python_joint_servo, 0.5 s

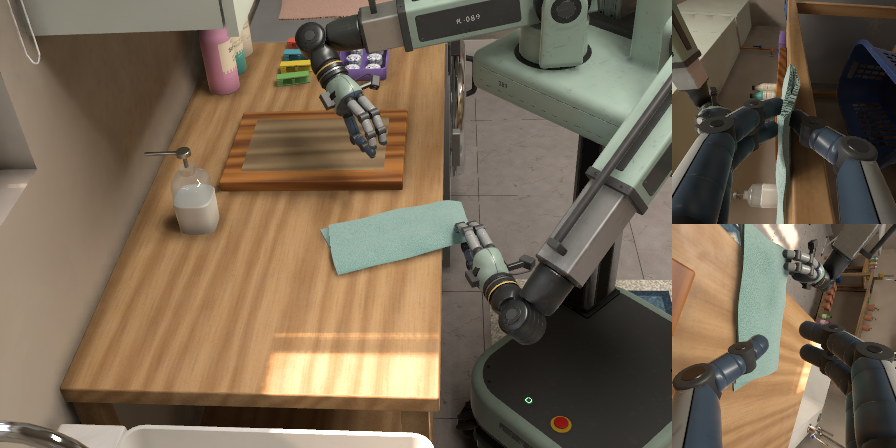R joints 39 82 54 49 -110 -115, 447 -274 136, 12 82 -56, 9 56 83, 27, tips 0 -22 145, 12 21 146, -12 22 146. L joints -1 54 137 77 -107 -129, 407 -71 9, -39 -92 0, 0 0 -100, 4, tips 0 12 146, 12 -7 148, -12 -11 146. Torso joints 710. Camera 1302 800 1051, -45 -64 -62, -77 63 -9
right.servo_j([0.686, 1.435, 0.054, 0.849, -1.921, -2.012])
right.gripper.move(0.027)
right.move_thumb(0.000, -0.022, 0.145)
right.move_index(0.012, 0.021, 0.146)
right.move_middle(-0.012, 0.022, 0.146)
left.servo_j([-0.025, 0.934, 0.137, 1.341, -1.872, -2.253])
left.gripper.move(0.004)
left.move_thumb(0.000, 0.012, 0.146)
left.move_index(0.012, -0.007, 0.148)
left.move_middle(-0.012, -0.011, 0.146)
torso.move(0.710)

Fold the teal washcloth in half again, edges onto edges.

right.move_thumb(0.000, -0.023, 0.145)
right.move_index(0.012, 0.021, 0.147)
right.move_middle(-0.012, 0.022, 0.147)
left.servo_j([-0.023, 0.929, 0.136, 1.343, -1.866, -2.256])
left.gripper.move(0.056)
left.move_thumb(0.000, 0.037, 0.145)
left.move_index(0.012, -0.036, 0.146)
left.move_middle(-0.012, -0.036, 0.146)
